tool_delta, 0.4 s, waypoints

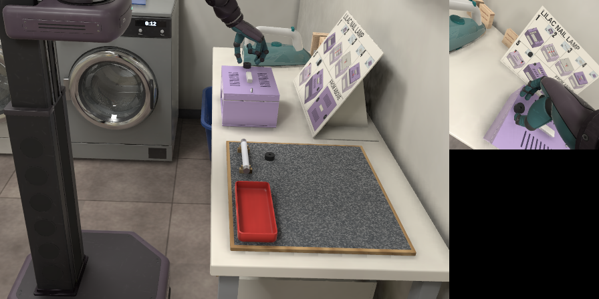R 104 548 1518, 0 100 2, 99 0 13, 39, tips 15 20 124, 23 74 126, 6 74 125, -10 40 66, -22 39 59. Base. Camera 685, 3 50 86, 100 -5 0

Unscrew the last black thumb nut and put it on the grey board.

R498496500498498628499t500500500m500500500r500500500l500500499 B500500500
